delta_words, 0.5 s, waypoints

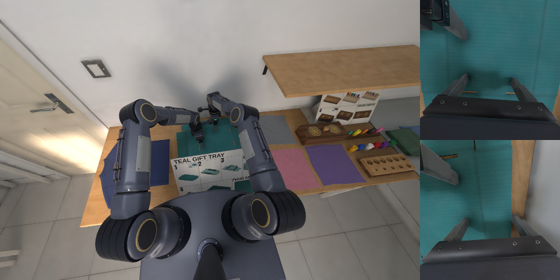R 25 795 632, 1 100 -3, -18 3 98, 99. L -49 792 504, 21 98 3, 14 0 -99, 100. Base. Head -8 58. Camera 809, 0 85 53, 100 0 0

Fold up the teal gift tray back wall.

R down 1 tipnear 1 ccw 1 close 3 L down 6 away 1 ccw 1 open 1 B500500500 E500500
